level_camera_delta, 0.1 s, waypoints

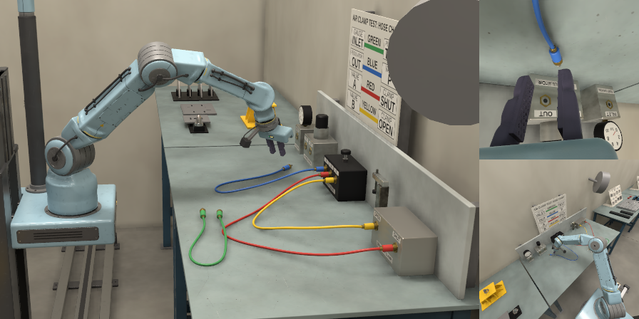R 116 582 1986, 26 92 30, -77 1 64, 26. Base. Camera 1519, 1 30 96, 100 -2 0

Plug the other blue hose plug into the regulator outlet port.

R524537528 B500500500
